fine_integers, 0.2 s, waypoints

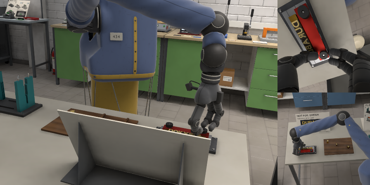R 853 127 921, 0 0 -100, -50 86 0, 28, tips 0 -26 158, 15 24 160, -15 25 160. Base. Camera 1599 -322 1358, -90 26 -35, 26 97 4
85301,12710,92060,-8184,30296,26,2787,0,-2585,15828,1517,2441,16034,-1517,2462,16045,0,0,0

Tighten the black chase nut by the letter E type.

85272,12754,92121,-19897,24268,20,2794,0,-2719,15834,1517,2421,16044,-1517,2471,16037,4,5,9
